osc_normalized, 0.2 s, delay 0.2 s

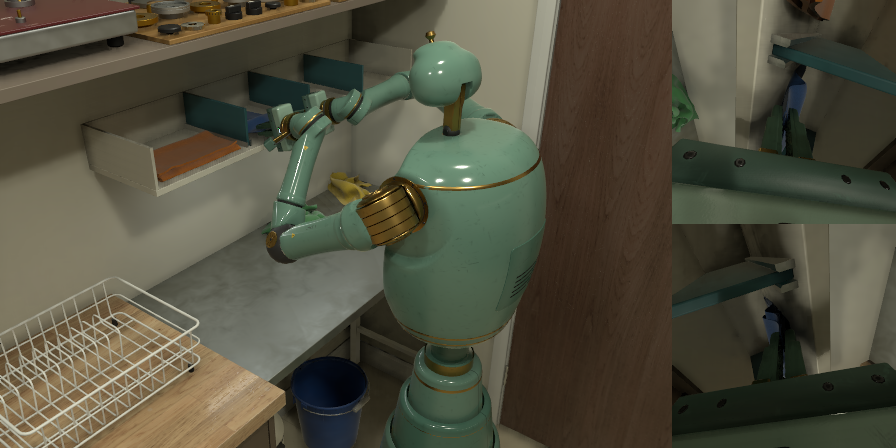R 565 -61 1300, 94 14 -31, -31 0 -95, 5. L 566 46 1302, 94 -14 -30, 30 0 95, 6. Base. Camera -601 1238 1919, 54 -69 -48, -79 -61 -1

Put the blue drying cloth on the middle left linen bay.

[0.000, 0.005, 0.018, 0.000, 0.000, 0.000, 0.57, 0.000, 0.000, 0.000, 0.000, 0.000, 0.000, 0.90, 0.000, 0.000, 0.000]
